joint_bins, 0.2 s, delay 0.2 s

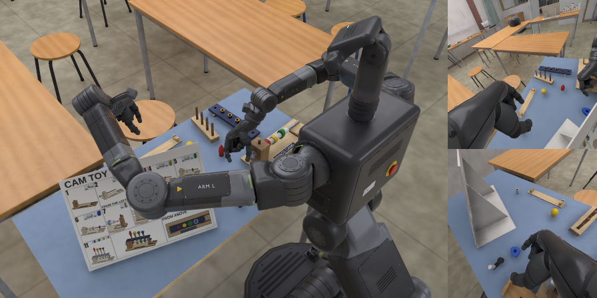R joints 76 28 -94 107 -105 48 -109, 357 71 857, -54 40 -74, 82 43 -37, 36, tips 15 12 124, 15 81 126, 7 44 74, -10 40 66, -22 40 59. L joints 84 56 -61 69 110 -83 -20, 537 330 1050, -22 -26 -94, -77 64 0, 23, tips 15 -21 124, 15 -73 125, 6 -43 74, -10 -40 66, -22 -39 60. Torso joints 280. Base. Camera -320 740 1878, 52 -46 -72, -67 -74 0

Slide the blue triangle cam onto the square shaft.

123 120 123 121 115 115 107 94 128 128 128 128 128 128 128 128 128 128 128 128 128 128 128 128 128 128 128 128 128 128 61 128 128 128 128 128 128 128 128 128 128 128 128 128 128 128 128 128 128 128
